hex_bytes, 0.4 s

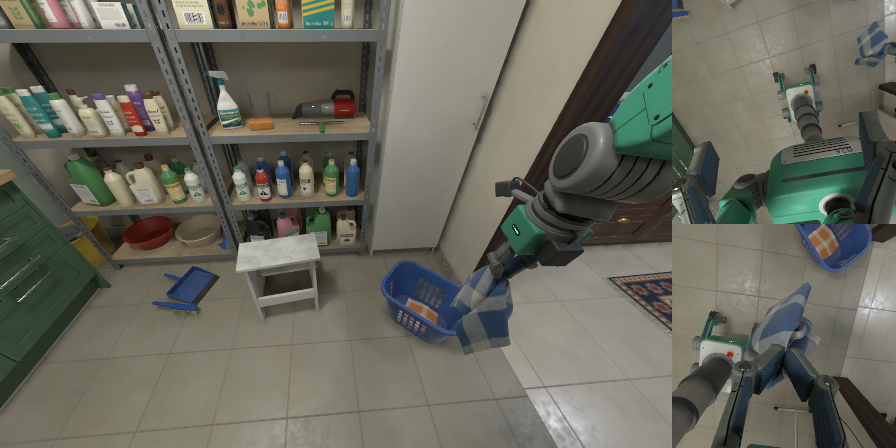R 283 323 271, 0 98 17, 100 0 -1, 3. L -75 -87 266, 0 100 0, 100 0 0, 116. Base. Head 0 39. Camera 1382, 0 63 78, 100 0 0

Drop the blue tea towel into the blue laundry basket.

801808803800800800FF5803808800800800800000DA76147A3800800
